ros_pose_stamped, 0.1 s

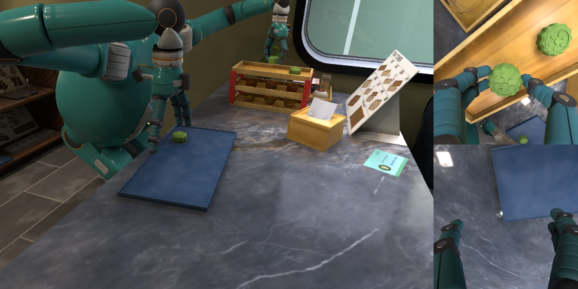R 382 -419 187, 0 0 -100, 0 100 0, 126, tips 0 -75 146, 12 74 147, -12 74 147. L 486 384 209, 0 0 -100, 79 -61 0, 43, tips 0 30 145, 12 -29 146, -12 -30 146. Base. Camera 660 -966 472, -26 85 -46, 95 31 4
right_pose: {position: {x: 0.3822, y: -0.4189, z: 0.1872}, orientation: {x: 0.000, y: 1.000, z: 0.000, w: 0.001}}
right_gripper: {position: 0.1261}
right_thumb: {thumb_x: 0.0000, thumb_y: -0.0749, thumb_z: 0.1456}
right_index: {index_x: 0.0115, index_y: 0.0736, index_z: 0.1467}
right_middle: {middle_x: -0.0115, middle_y: 0.0736, middle_z: 0.1467}
left_pose: {position: {x: 0.4863, y: 0.3843, z: 0.2089}, orientation: {x: 0.898, y: 0.441, z: -0.001, w: 0.002}}
left_gripper: {position: 0.0430}
left_thumb: {thumb_x: 0.0000, thumb_y: 0.0305, thumb_z: 0.1453}
left_index: {index_x: 0.0115, index_y: -0.0294, index_z: 0.1461}
left_middle: {middle_x: -0.0115, middle_y: -0.0299, middle_z: 0.1464}
base: {forward: 0.0000, left: 0.0000, turn_left: 0.000}

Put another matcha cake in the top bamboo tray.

right_pose: {position: {x: 0.3822, y: -0.4191, z: 0.1871}, orientation: {x: 0.000, y: 1.000, z: 0.000, w: 0.000}}
left_pose: {position: {x: 0.4870, y: 0.3865, z: 0.1799}, orientation: {x: 0.898, y: 0.441, z: 0.002, w: 0.001}}
left_gripper: {position: 0.0281}
left_thumb: {thumb_x: 0.0000, thumb_y: 0.0239, thumb_z: 0.1435}
left_index: {index_x: 0.0115, index_y: -0.0256, index_z: 0.1454}
left_middle: {middle_x: -0.0115, middle_y: -0.0237, middle_z: 0.1452}
base: {forward: 0.0001, left: -0.0002, turn_left: 0.000}
